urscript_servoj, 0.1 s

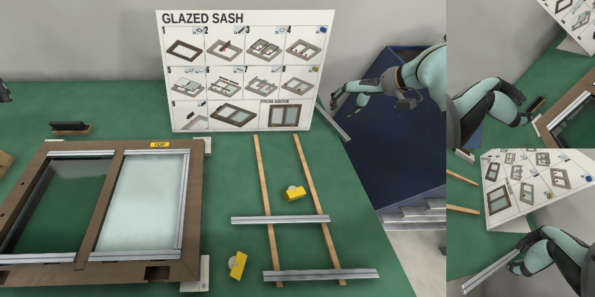R joints 42 67 -9 92 112 -90 5, 561 -360 61, 0 1 -100, 76 65 1, 29, tips 13 19 105, 17 60 106, 3 61 105. L joints 68 123 -46 122 119 -64 46, 443 402 204, 0 0 -100, -100 0 0, 24, tips 13 -21 105, 17 -58 105, 3 -58 105. Torso joints 175. Base. Camera 184 -2 429, 56 -2 -83, -3 -100 1
servoj([0.7378, 1.1701, -0.1583, 1.6035, 1.9464, -1.5659, 0.0860]) # right
rq_move(163) # right
set_thumb([0.013, 0.019, 0.105]) # right
set_index([0.017, 0.060, 0.106]) # right
set_middle([0.003, 0.061, 0.105]) # right
servoj([1.1848, 2.1550, -0.7985, 2.1213, 2.0846, -1.1179, 0.8107]) # left
rq_move(178) # left
set_thumb([0.013, -0.021, 0.105]) # left
set_index([0.017, -0.058, 0.105]) # left
set_middle([0.003, -0.058, 0.105]) # left
set_torso([0.175])
set_base([0.000, 0.000, 0.0000])

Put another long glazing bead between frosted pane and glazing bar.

servoj([0.7994, 1.1386, -0.1830, 1.5119, 2.0481, -1.6537, -0.0724]) # right
rq_move(162) # right
set_thumb([0.013, 0.018, 0.105]) # right
set_middle([0.003, 0.061, 0.106]) # right
rq_move(179) # left
